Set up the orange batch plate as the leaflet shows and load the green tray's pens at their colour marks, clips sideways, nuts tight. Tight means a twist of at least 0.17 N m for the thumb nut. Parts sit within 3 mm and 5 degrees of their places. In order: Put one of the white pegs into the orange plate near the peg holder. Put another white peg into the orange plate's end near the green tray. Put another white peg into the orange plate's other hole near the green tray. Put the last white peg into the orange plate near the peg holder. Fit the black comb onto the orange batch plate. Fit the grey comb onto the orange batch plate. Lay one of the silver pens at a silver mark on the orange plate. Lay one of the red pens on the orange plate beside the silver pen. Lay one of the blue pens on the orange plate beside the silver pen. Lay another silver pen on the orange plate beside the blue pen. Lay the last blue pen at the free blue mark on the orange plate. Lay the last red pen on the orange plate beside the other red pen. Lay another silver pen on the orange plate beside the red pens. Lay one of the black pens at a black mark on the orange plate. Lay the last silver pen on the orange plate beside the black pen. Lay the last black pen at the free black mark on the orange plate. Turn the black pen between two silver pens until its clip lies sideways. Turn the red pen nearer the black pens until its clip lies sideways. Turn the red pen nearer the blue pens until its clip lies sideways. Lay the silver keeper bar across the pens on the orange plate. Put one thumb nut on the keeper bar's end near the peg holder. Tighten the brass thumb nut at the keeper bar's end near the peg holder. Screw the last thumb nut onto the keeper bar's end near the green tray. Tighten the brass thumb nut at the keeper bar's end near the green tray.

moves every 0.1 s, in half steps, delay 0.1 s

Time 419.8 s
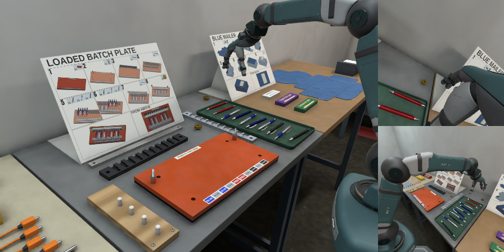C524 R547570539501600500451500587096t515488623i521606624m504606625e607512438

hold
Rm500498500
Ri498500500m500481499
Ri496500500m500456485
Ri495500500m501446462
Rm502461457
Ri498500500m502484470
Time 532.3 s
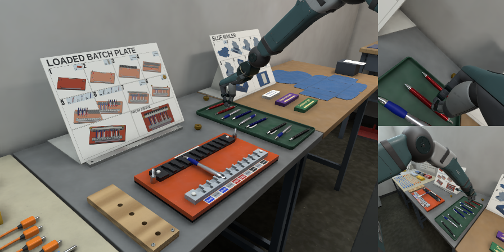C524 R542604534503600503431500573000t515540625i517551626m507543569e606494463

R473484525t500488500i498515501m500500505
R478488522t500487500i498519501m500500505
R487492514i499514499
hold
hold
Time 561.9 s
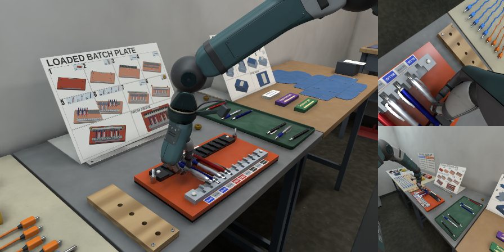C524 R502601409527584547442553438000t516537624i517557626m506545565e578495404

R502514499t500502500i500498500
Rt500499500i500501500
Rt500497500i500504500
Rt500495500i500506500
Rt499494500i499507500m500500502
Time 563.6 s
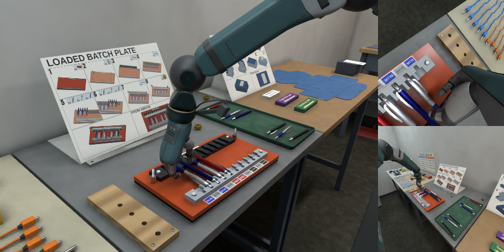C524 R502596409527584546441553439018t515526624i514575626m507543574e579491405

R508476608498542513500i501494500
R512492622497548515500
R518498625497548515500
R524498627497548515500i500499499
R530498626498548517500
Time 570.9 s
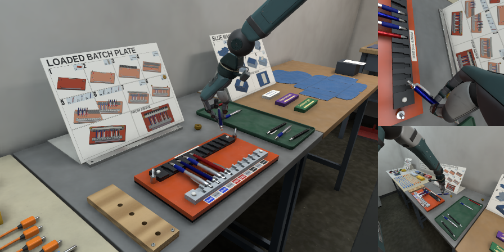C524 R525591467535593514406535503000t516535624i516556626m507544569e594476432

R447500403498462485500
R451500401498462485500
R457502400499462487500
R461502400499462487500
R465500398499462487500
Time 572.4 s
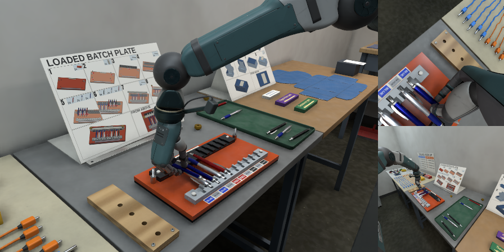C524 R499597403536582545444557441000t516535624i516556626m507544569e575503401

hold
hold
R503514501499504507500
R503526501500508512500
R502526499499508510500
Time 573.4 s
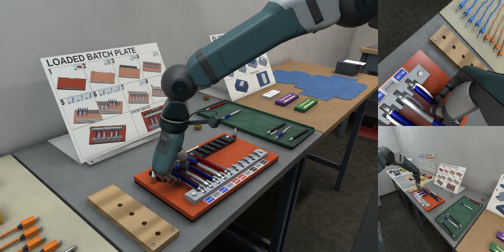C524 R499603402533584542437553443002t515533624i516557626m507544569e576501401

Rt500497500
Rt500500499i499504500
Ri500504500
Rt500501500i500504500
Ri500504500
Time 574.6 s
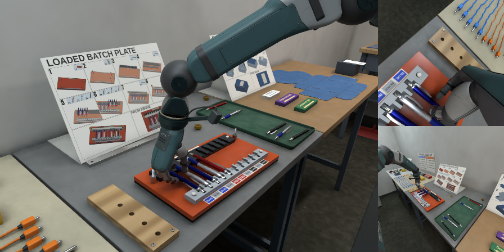C524 R498597402533584542437553443008t515531624i515564626m507544569e576499401

R484458573498524508500i500500499
R484476606497534511500t500499500m500500502
R485492619498540513500i500499500m500500502
R490500623499540514500m500500502
R494500627499538514500m499500502
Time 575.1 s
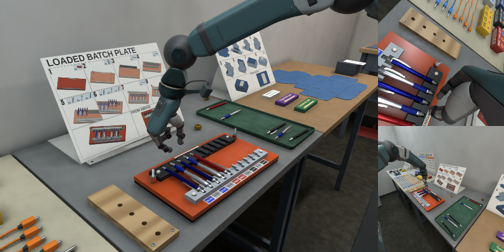C524 R494592428535589530418545465009t515530624i515564626m507544572e578496414

R501498628499538514500m499500502
R506498628499538514500
R512498627500538516500m500500501
R517500626500538516500
R521500626499536514500
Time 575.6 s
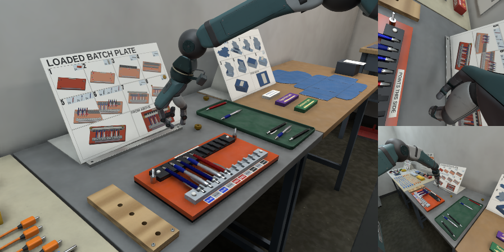C524 R496592462531594516405532497008t515530624i515564626m506543574e582496430

R525500624499536514500
R531498623500536516500
R537498622502534515500
R543498620502534515500
R547500618502534515500
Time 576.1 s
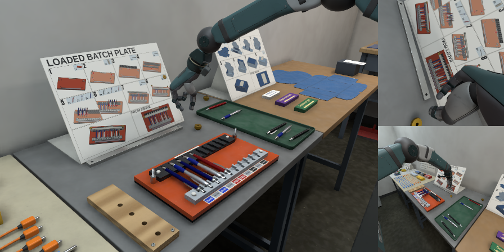C524 R504592494522597507406519530008t515530624i515564626m506543574e589497444

R551500618502534515500
R555500616502534515500
R560500613502534515500
R564500609502534515500
R568502607502532515500
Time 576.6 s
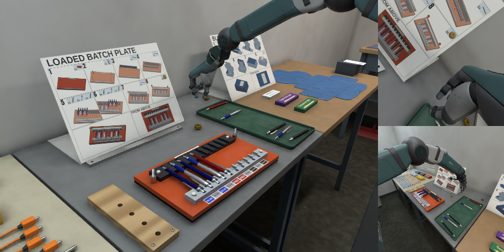C524 R518592525509600502419506558008t515530624i515564626m506543574e597498457

R566506603502530512500
R551522590503522510500
R534538575503514505500
R521540557501508502500
R513534539500506500500
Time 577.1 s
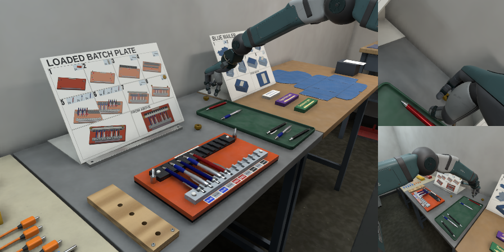C524 R529599548503600502431500573008t515530624i515564626m506543574e603510466

R507520521
hold
hold
hold
R516506484
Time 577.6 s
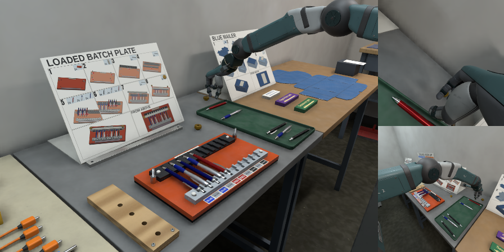C524 R530601549503600502432500573008t515530624i515564626m506543574e603514467

R531514469
R527522471
R518526483
R509524492
R504514495
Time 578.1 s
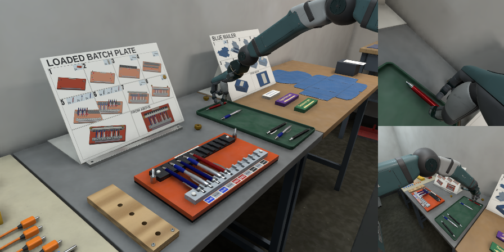C524 R535606544502600503432499573008t515530624i515563625m506543574e604506467

R508518491
R510524490
hold
R508524493i500497499
Ri501495499
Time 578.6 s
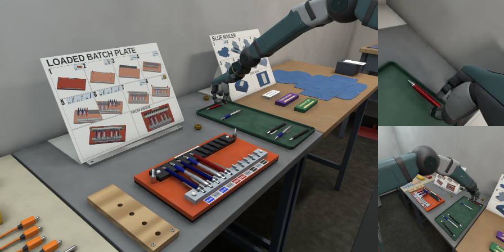C524 R536606543501600504432497573010t515530624i515567626m506544574e605505466

hold
R506522494i501494499
R502506499i501493499
R494490506i501492499
R481480520
R471472530i499500500
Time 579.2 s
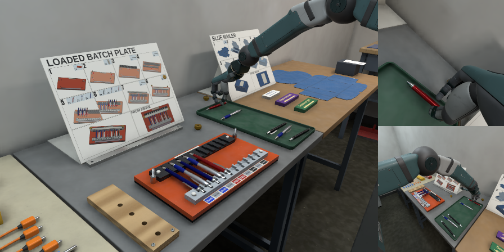C524 R534604545503600503432500573006t515530624i516560625m506544574e604507467

R472478527i499503500
R478486522
R488492511
Ri500502501
hold
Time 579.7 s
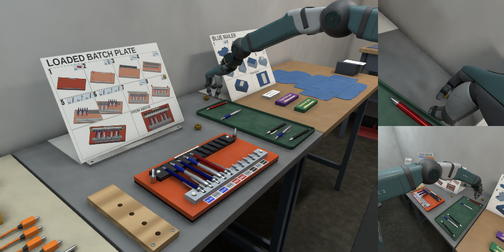C524 R529600550503600502432500573008t515530624i515563625m506544574e603515467

hold
R516508484
R532518468
R532524471
R520528482
R510524490
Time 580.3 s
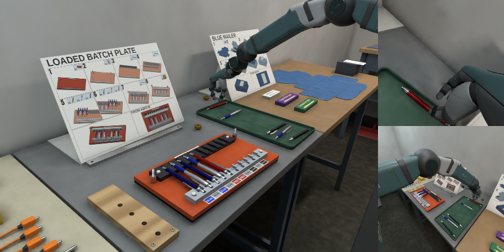C524 R535604545503600503432500573008t515530624i516563626m506544574e604507467

R506516494
R508520491
R510524490
R508526491i500498499
R508526493i500496499
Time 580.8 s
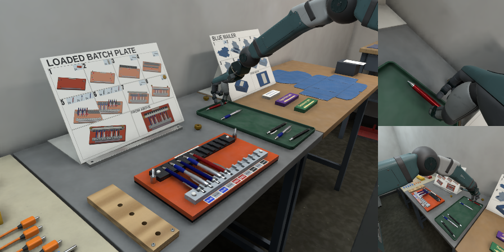C524 R536606544501600504432498573010t515530624i515567626m506544574e605505466

Ri500495499
Ri501494499
R507522496i501493499
R503508501
R495492507i501492499
R483480519i501492499
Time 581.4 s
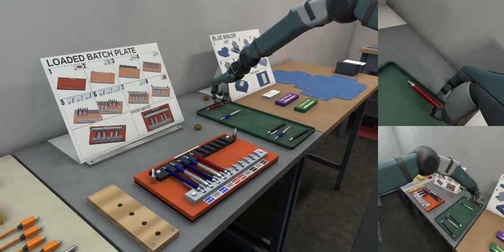C524 R535605545503600503432500573007t515530624i516561625m506544574e604506467

R472472527i500498500
R472478527i500503500
R478486522
R489492513
R496496505i499502501
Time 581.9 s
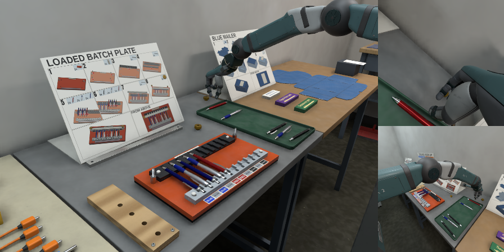C524 R530601550503600502432500573008t515530624i516562625m506544574e603515467

hold
hold
R518510483
R533520465
R532524468
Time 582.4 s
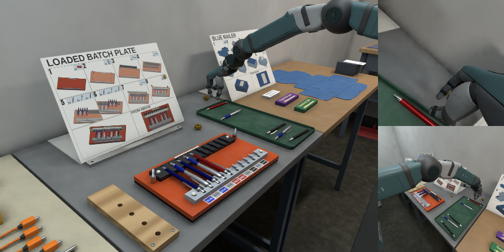C524 R533603547503600502432500573008t515530624i515563626m506544574e604508467

R520528479
R510524490
R506516494
R508520491
R510526490
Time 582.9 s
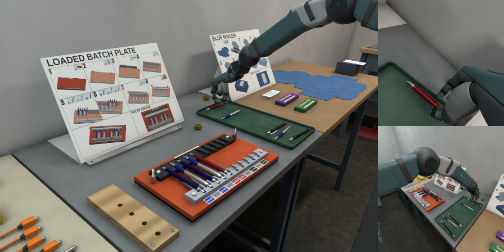C524 R536606544502600504432498573009t515530624i515565626m506544574e604505467

R509528492
R508528493i501496499
Ri501495499
Ri501494499
R506524494i501494499
R502510499i501493499
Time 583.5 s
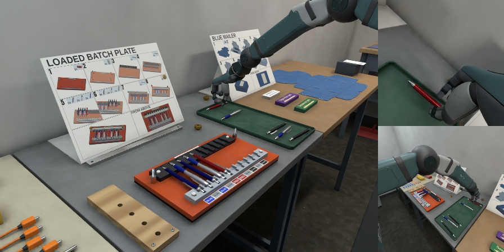C524 R536606543501600505432497573010t515530624i515567626m506544574e605505466

R494494506
R483482519i501492498
R473472529i500498499
R472476527i500503500
R476486523
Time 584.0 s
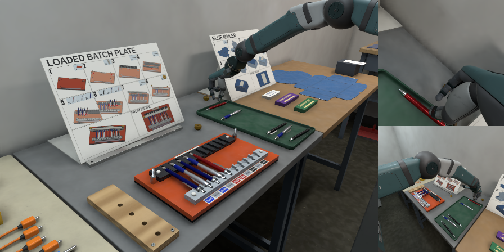C524 R531601548503600502432500573007t515530624i516560624m506544574e604511467

R486494512i500503501
Ri499502501
R500498500
hold
R503502498
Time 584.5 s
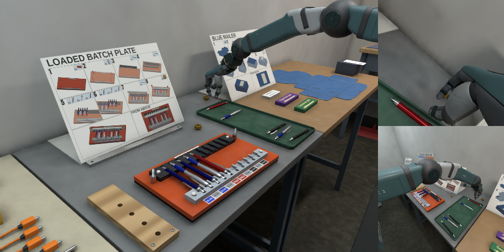C524 R529601550503600502432500573008t515530624i515564625m506544574e603515467

R518508483
R533514470
R530522472
R519528480
R510526490
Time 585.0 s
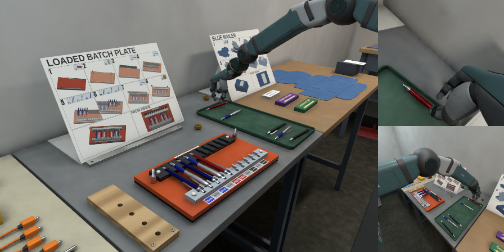C524 R535605544503600503432500573008t515530624i515564625m506544574e604506467

R506516494
R509520492
R511526491i500499500
R509526492
Ri501497499
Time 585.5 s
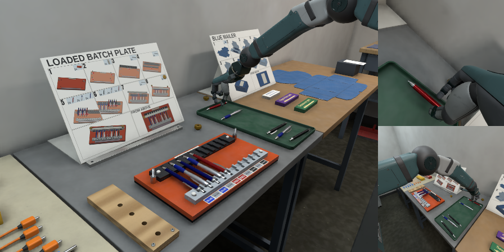C524 R536606543501600504432497573010t515530624i515567626m506544574e605505466

Ri501495499
hold
R508522493i501494499
R508510493
R506496494495498496500i501492499
R496490489i501491499
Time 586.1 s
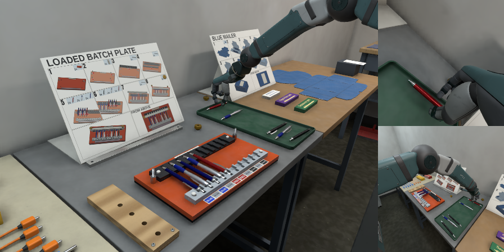C524 R537606543502600503432499573008t515530624i516562625m506544574e605504466

R480482486499496498500i500499500
R484496488i499503500
R495508496
R500512500
R500508500
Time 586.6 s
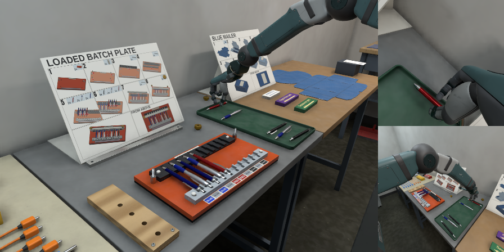C524 R534606541503600503431500572008t515530624i515562625m506544574e604504465

R500506500
R502504499
R504502495
R507500492
R508500491
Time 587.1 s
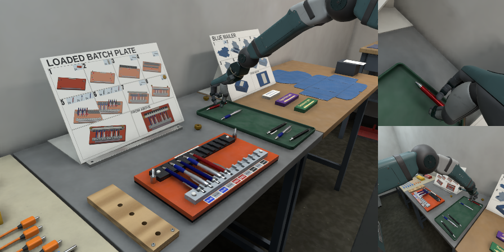C524 R535606540503600503431500572008t515530624i515562625m506544574e604503465

R508500491i500501501
R510500490
R510500490
R509502492
R509506492
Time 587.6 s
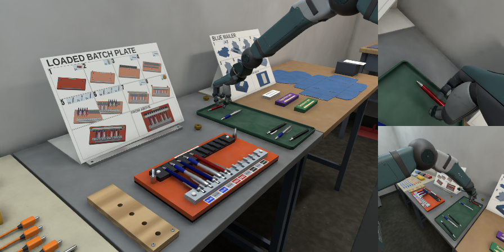C524 R537606537503600503431500572009t515530624i515564626m506544574e604500465

R510508490i500499499
R510508490
R508504493
R506492494
R506480494
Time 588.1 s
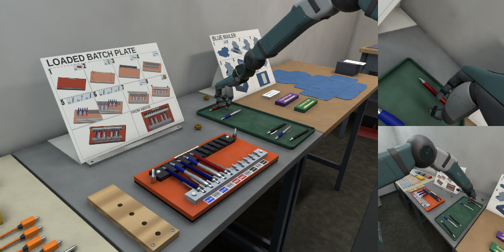C524 R540606535503600503431500572008t515530624i516563625m506544574e605497464

R504476495
R500482500
hold
R500500500
hold
R499500503t500495500i500505500
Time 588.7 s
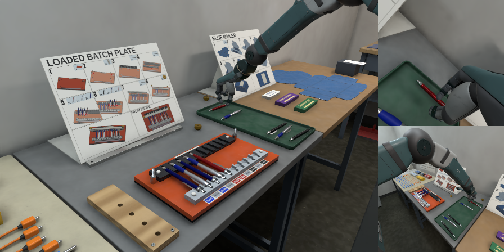C524 R540603535503600503431500572008t515530624i516563625m506544574e606494463

R491496517
R483494530500502500500
R476494539t500499500
R474492543500502500500
R478492538
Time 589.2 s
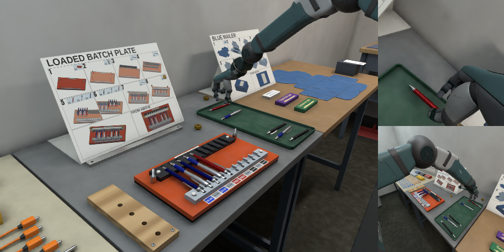C524 R536602542503600502431501573015t515526624i516567625m506544574e605502466

R485494529501502502500
R491496517
hold
hold
hold
